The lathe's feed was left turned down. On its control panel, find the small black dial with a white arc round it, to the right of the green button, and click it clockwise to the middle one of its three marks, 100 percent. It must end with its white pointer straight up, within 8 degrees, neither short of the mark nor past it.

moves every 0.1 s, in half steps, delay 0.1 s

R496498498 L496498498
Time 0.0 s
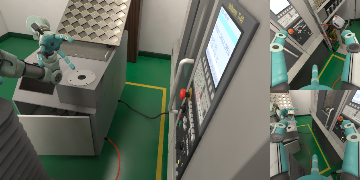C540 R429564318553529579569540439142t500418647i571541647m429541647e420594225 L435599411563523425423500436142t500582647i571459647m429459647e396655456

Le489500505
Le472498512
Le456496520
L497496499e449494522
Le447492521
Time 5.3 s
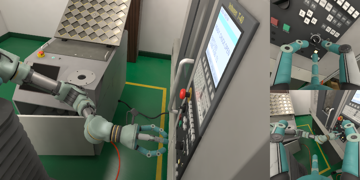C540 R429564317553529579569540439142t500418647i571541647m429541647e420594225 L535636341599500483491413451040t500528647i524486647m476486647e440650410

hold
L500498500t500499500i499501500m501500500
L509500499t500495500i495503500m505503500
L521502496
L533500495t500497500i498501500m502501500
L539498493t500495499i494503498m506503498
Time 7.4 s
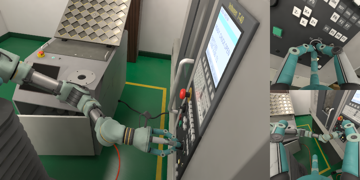C540 R429564317553529579569540439142t500418647i571541647m429541647e420594225 L546637339599500483491417445004t500512646i506493644m493494644e445644405

L497496502542500494500i491512493
L497496502545500492500
L497496502547500491500
L497496502548500492500i492513492m509511492
L497496502548500492500
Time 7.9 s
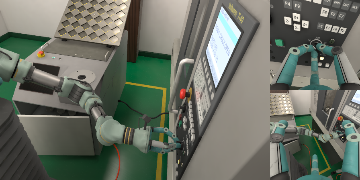C540 R429564317553529579569540439142t500418647i571541647m429541647e420594225 L546636340599500483486441421004t500512646i506494644m493494644e448639408

L497496502548500492500
L497496502545500492500i493514493
L497496502545500492500t500484491m508511493
L497496502546500493500
L497496502548500492500
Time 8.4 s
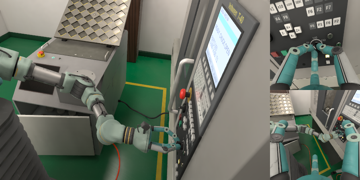C540 R429564317553529579569540439142t500418647i571541647m429541647e420594225 L546636340599500483483474405004t500513646i506494644m493495644e451634410

L497496502545500492500e517466501
L496496501541500492500i494514493m507511494e518460502
L497496502533500495500e519458499
L497496502519500497500
L497496502509500499500
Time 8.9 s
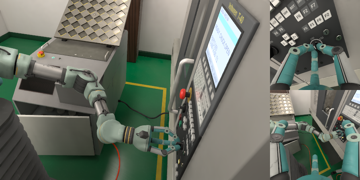C540 R429564317553529579569540439142t500418647i571541647m429541647e420593225 L546636340598500483483503402004t500513647i507495644m493495644e454626412

Lt500483490i495514493m506511494
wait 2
L496498501t500491495i497506497m503505497
L494498502t500499500i500499500m501500500
Lt500501500i501499500m499499500
L489496502t500502500i503499500m497499500
L483496504t500503500i503499500m496499500
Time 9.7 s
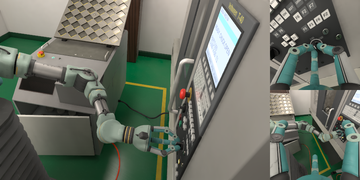C540 R429564317553529579569540439142t500418647i571541647m429541647e420594225 L546636340598500483483504402008t500515647i508493645m492494645e454626412

L474496505t500508499i509496500m491496500
L453496509t500515499i518492501m483491501
L431496512t500515500i518492502m483491502
L412496515
L404496518i506497501
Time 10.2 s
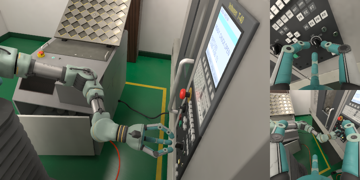C540 R429564317553529580569540439142t500418647i571541647m429541647e420594225 L537636342598500483483504402042t500531646i525486646m476485646e451629418

L413498517
L430498513i501499500
L458498509m499500500
R498498501
hold
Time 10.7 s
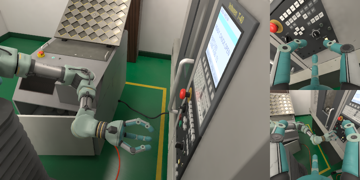C540 R429564317553529580569540439142t500418647i571541647m429541647e420594225 L521636344598500483483504402050t500533647i528484647m472484647e447634423

L497496499
hold
hold
hold
hold
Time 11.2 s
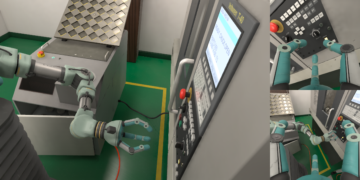C540 R429564317553529579569540439142t500418647i571541647m429541647e420594225 L521636344598500483483504402050t500533647i528484647m472484647e447634423

hold
hold
hold
hold
hold
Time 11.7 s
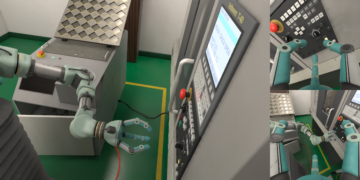C540 R429564317553529579569540439142t500418647i571541647m429541647e420594225 L521636344598500483483504402050t500533647i528484647m472484647e447634423

done
